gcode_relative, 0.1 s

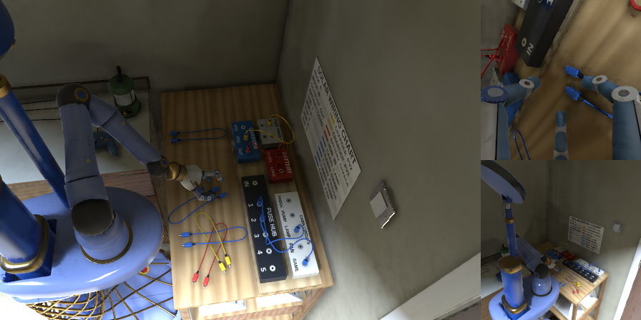R 418 209 829, 72 3 -69, -69 -2 -72, 66, tips 0 -41 147, 35 21 146, -35 20 146. Base. Camera 350 -536 2098, 12 55 -83, 99 -15 4

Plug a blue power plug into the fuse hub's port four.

G91 G1 X0.0 Y0.2 Z-0.8 A0.0 B0.0 C-0.2 S58.5
M100 (thumb) 0.0 4.0 0.0
M100 (index) -3.5 -2.0 0.0
M100 (middle) 3.4 -1.9 0.0
